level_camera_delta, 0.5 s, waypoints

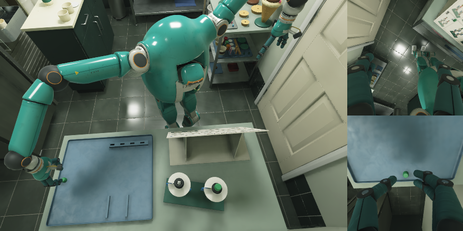R -544 817 188, 0 100 1, 7 1 -100, 35, tips 0 -27 145, 12 26 146, -12 26 146. L 435 579 695, 0 100 0, -83 0 -55, 126, tips 0 75 145, 12 -74 147, -12 -74 147. Base. Camera 939, -3 86 51, 100 3 0

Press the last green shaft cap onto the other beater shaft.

R463560500500504501500t500500500i500500500m500500500 L500500500 B500500500
